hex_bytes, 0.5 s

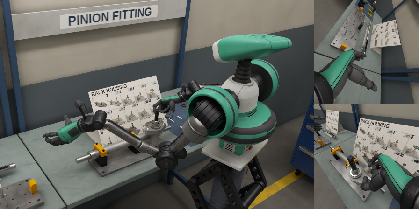R 93 918 1504, -30 79 -53, -87 0 49, 23, tips 17 24 106, 15 80 111, 6 43 74, -10 40 66, -21 39 60. L -361 843 1245, -64 30 71, 57 -44 69, 96, tips 15 12 123, 21 -106 124, 4 -106 125, -13 -107 122, -28 -104 102. Base. Camera 1091, 4 49 87, 100 -8 0

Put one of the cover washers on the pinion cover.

2FF59A5C373C76E933C298008227F88097B37ED8008007F28028007F0800800800800800800800800800000800800800800800800800800800800800800800800800800800800
